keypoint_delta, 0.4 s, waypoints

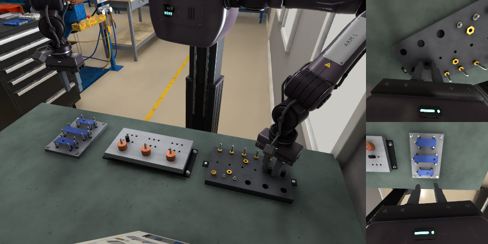R -388 388 696, 0 100 0, -99 0 16, 34. L 265 530 449, 0 100 0, -70 0 72, 22. Base. Camera 571, 0 61 79, 100 0 0

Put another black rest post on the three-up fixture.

R500500500499500500499500501 L499502500516500485486499516 B501500500
